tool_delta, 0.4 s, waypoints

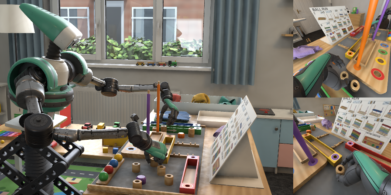R 39 518 1349, -10 85 52, 98 0 19, 15, tips 16 26 124, 16 65 125, 7 45 63, -10 42 56, -22 42 51. L 103 475 1805, -37 85 -37, -70 1 71, 41, tips 15 -19 124, 24 -75 126, 7 -75 125, -10 -40 66, -21 -39 60. Base. Camera 549, 0 19 98, 100 -1 0

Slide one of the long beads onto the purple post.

R500500500500500500486t502511497i502490497m500500500r500500500l500500500 L500503501498500503501t500500500i500500500m500500500r500500500l500500500 B500500500
